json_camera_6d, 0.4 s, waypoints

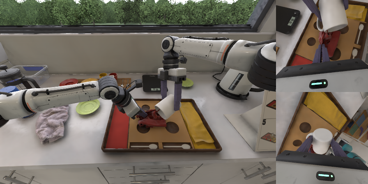R 150 58 505, 6 96 26, 40 22 -89, 75. L 29 110 540, 48 48 74, 47 57 -67, 4. Base. Head -3 39. Camera 466, 0 -78 -63
{"right": {"position": [0.150, 0.058, 0.505], "rotation": [0.913, -0.162, 0.375, 0.403, 0.218, -0.889], "gripper": 0.075}, "left": {"position": [0.029, 0.110, 0.540], "rotation": [0.742, -0.668, -0.053, 0.468, 0.573, -0.673], "gripper": 0.004}, "base": [0.000, 0.000, 0.000], "head": [-0.053, 0.680]}

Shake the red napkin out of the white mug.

{"right": {"position": [0.149, 0.073, 0.519], "rotation": [0.895, -0.019, 0.446, 0.432, 0.293, -0.853], "gripper": 0.066}, "left": {"position": [0.024, 0.111, 0.534], "rotation": [0.715, -0.694, -0.086, 0.469, 0.567, -0.678], "gripper": 0.007}, "base": [0.000, 0.000, 0.000], "head": [-0.054, 0.680]}
